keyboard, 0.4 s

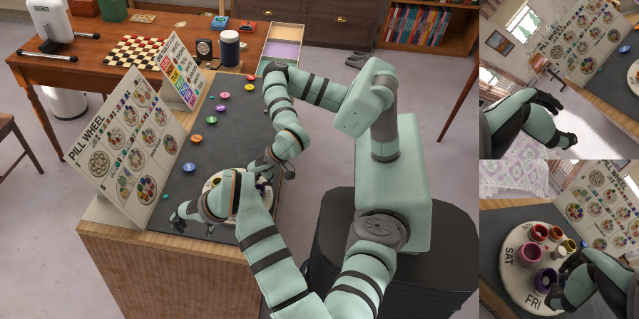R 62 832 706, 9 100 0, -98 9 16, 12, tips 14 22 91, 14 57 91, 6 36 62. L -89 672 444, 1 100 0, 96 0 -29, 45, tips 13 -11 105, 18 -69 106, 3 -68 105. Camera 881, 1 72 70, 100 -1 0

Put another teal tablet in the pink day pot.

R> a17 r11 w51 i1 e5 middle 0 0 1
